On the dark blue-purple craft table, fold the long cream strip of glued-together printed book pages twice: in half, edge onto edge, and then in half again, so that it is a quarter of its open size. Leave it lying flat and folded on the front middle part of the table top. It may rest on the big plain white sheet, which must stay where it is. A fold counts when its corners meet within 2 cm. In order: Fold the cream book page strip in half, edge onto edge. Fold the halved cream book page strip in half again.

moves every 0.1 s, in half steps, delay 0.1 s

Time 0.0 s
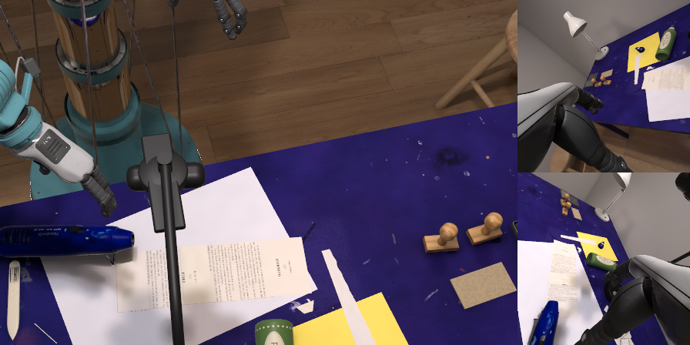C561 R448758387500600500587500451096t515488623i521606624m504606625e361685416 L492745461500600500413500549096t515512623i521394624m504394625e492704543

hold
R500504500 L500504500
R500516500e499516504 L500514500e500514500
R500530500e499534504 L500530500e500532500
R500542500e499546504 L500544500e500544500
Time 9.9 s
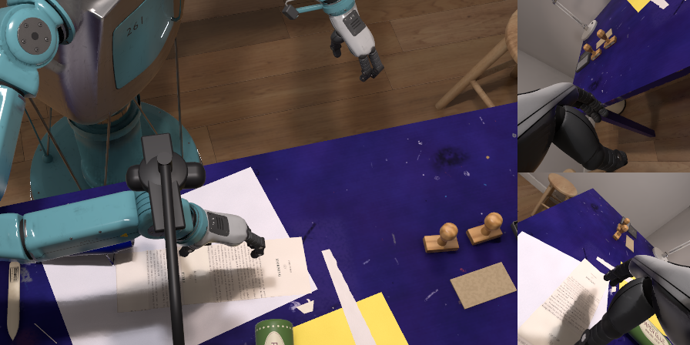C561 R503797380494600499599506513096t515488623i521606624m504606625e411755365 L566805486510599510428500570060t515490624i521416626m504415625e545765571

hold
R513508508498500500500
R528518518494500499500
R548534532490500498500
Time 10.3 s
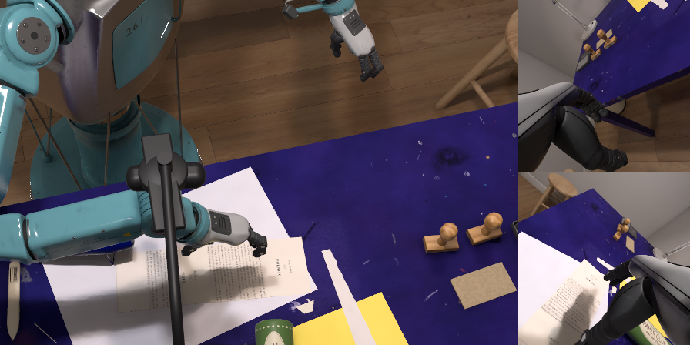C561 R505799381495600497599506513096t515488623i521606624m504606625e414757365 L566805486510599510428500570060t515490624i521416626m504415625e545765571

R562544542486500500500
R573550550484500500500
R573552552482500499500
R558550541486500498500
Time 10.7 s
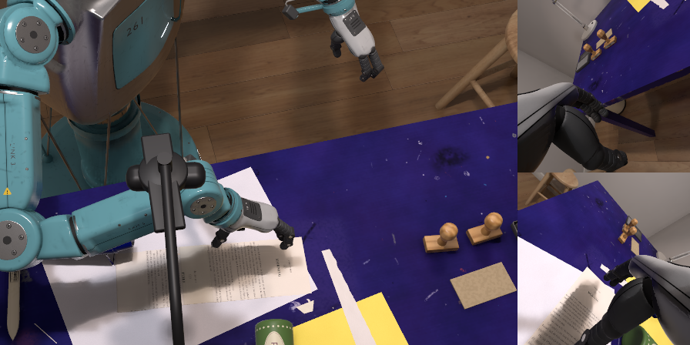C561 R518808389495599488599507512096t515488623i521606624m504606625e426766368 L566805486510599510428500570060t515490624i521416626m504415625e545765571

R540544528490500498500
R520544515
R507544505
R500538500
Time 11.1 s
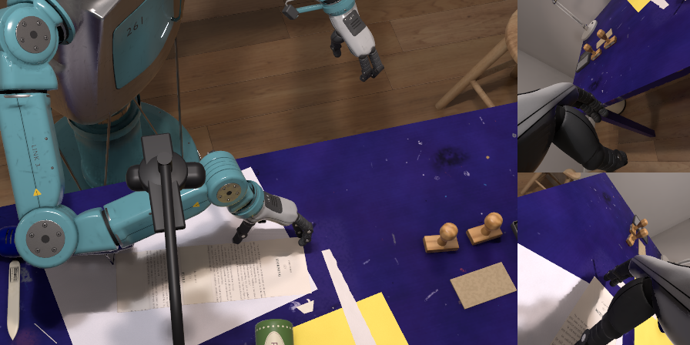C561 R525818395495598482599507512096t515488623i521606624m504606625e437774373 L566805486510599510428500570060t515490624i521416626m504415625e545765571

R500526500
R500520500
R500516500
R500510500
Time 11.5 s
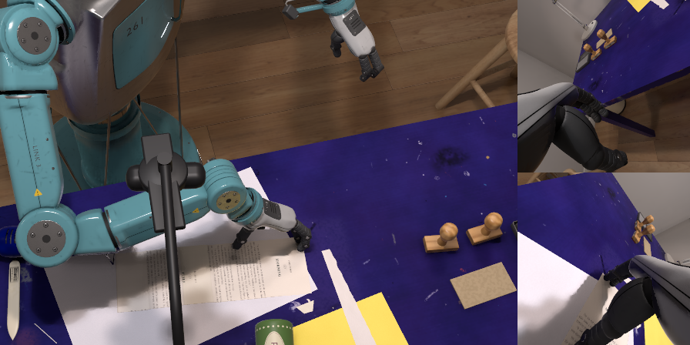C561 R525823394495598482599507512096t515488623i521606624m504606625e436777375 L566805486510599510428500570060t515490624i521416626m504415625e545765571

hold
hold
R506504501
R516504500
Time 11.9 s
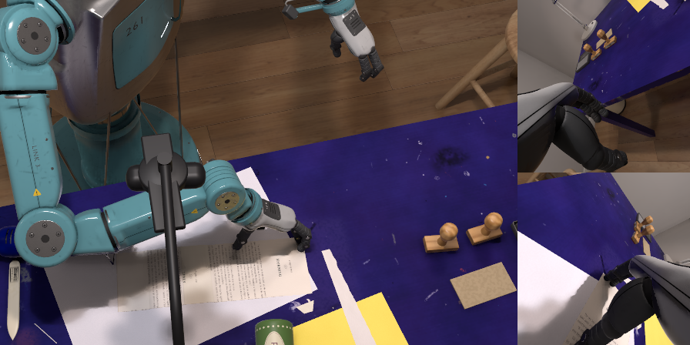C561 R526823394496598482599506512096t515488623i521606624m504606625e436777375 L566805486510599510428500570060t515490624i521416626m504415625e545765571

R522504503502498502500
R519504505508498503500i501500500
R509504509517494505500
R500504516525490508500
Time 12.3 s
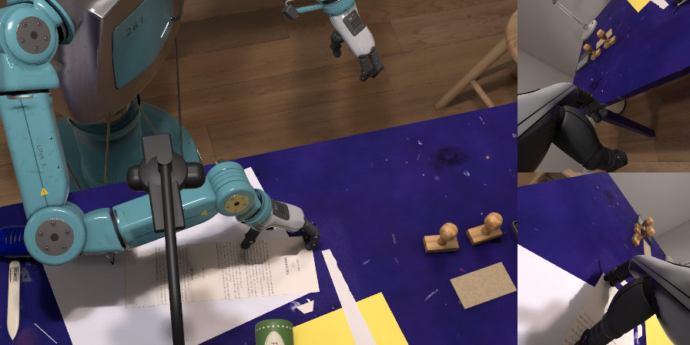C561 R530823396496599486599506513096t515488623i521606624m504606625e439777376 L566805486510599510428500570060t515490624i521416626m504415625e545765571

R490504527521486507500m501501500e499492492
R483504542513480506500
R482506554506474503500m502499501
R488506563502470502500
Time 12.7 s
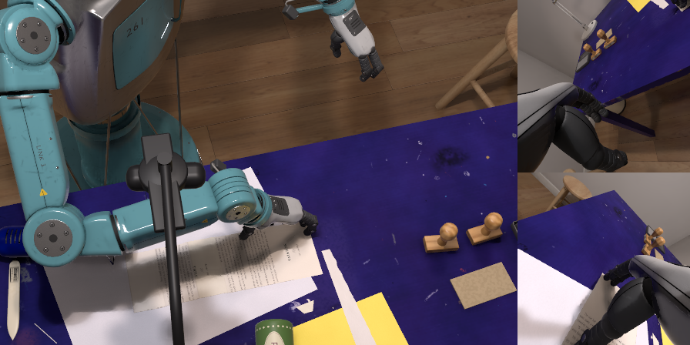C561 R528823402494600498596506526096t515488623i522606624m503608625e439776375 L566805486510599510428500570060t515490624i521416626m504415625e545765571

R510506564501480504500m502498501
R533506560501494504500
R548506556
R555506553
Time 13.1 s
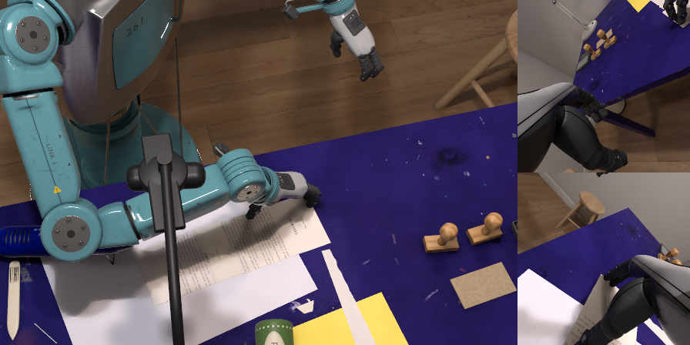C561 R532823415495600498593505535096t515488623i522606624m504605625e444778378 L566805486510599510428500570060t515490624i521416626m504415625e545765571

R557506551499502504500
R557506549
R557506549m501503500
R557508549500502502500
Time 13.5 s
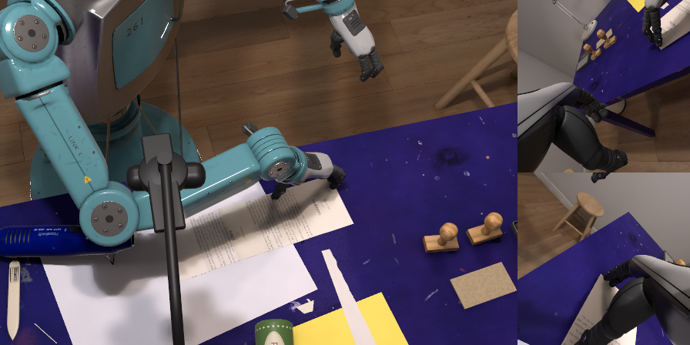C561 R544823425495600498594506534096t515488623i522606624m505604625e458780386 L566805486510599510428500570060t515490624i521416626m504415625e545765571

R557508549m500503500
R557506549500502502500m500503500
R557506549499502504500m500503500
R555506547499502504500m500503500
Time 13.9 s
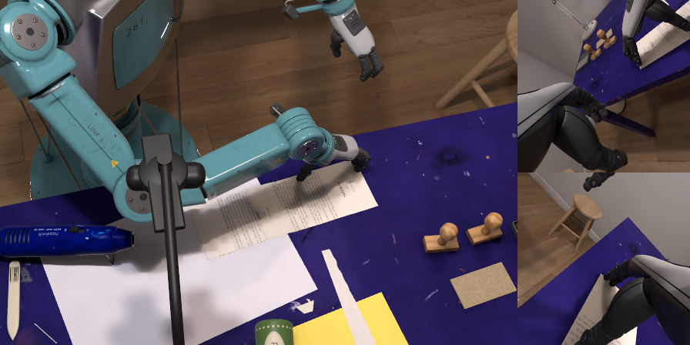C561 R557823436495600498594506533096t515488623i522606624m505606625e470779397 L566805486510599510428500570060t515490624i521416626m504415625e545765571

R545506539
R532504529
R518492515
R506476503m500502501
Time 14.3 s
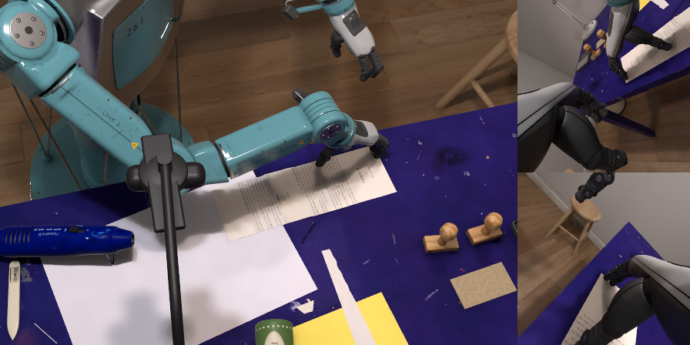C561 R565823443494600498594507532096t515488623i522606624m505607625e479776406 L566805486510599510428500570060t515490624i521416626m504415625e545765571

R497456493500500500500m499500500
R489446482500498498500m499498500e495480469
R472454459502492498500
R459466439503486496500m500499500
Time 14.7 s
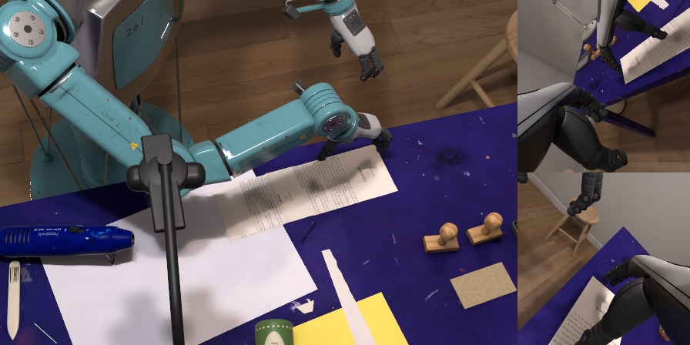C561 R564814440495600498594506533096t515488623i522606624m504607625e480773404 L566805486510599510428500570060t515490624i521416626m504415625e545765571

R450474428503484496500
R449474425503484496500
R450476428503484496500
R454480432503486496500
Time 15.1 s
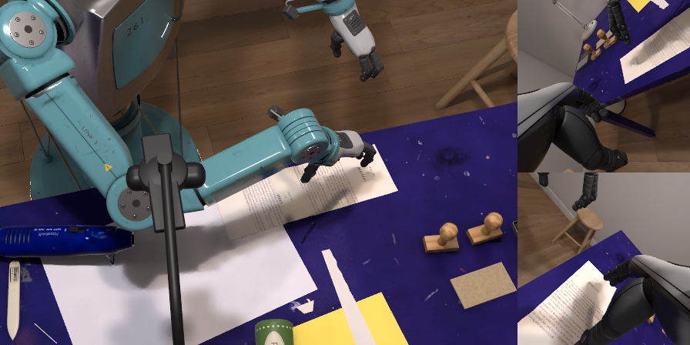C561 R553808425498600499590502544096t515488623i522606624m504607625e469773390 L566805486510599510428500570060t515490624i521416626m504415625e545765571

R464484448502488498500
R475490466500492500500
R489496482500496500500
R497498493
